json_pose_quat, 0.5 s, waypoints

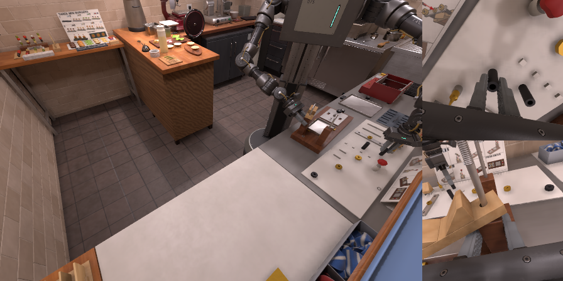R 548 99 978, 42 83 -37, 89 -45 0, 32. L 538 498 918, -3 -1 -100, -4 -100 1, 17. Base. Camera 1437 -86 1580, -65 -27 -71, -39 92 0
{"right": {"position": [0.548, 0.099, 0.978], "rotation": [0.294, -0.704, -0.434, -0.479], "gripper": 0.032}, "left": {"position": [0.538, 0.498, 0.918], "rotation": [0.004, 1.000, -0.019, -0.013], "gripper": 0.017}, "base": [0.000, 0.000, 0.000]}

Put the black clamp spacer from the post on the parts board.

{"right": {"gripper": 0.022}, "left": {"position": [0.538, 0.499, 0.906], "rotation": [0.001, 1.000, -0.019, -0.016], "gripper": 0.000}}
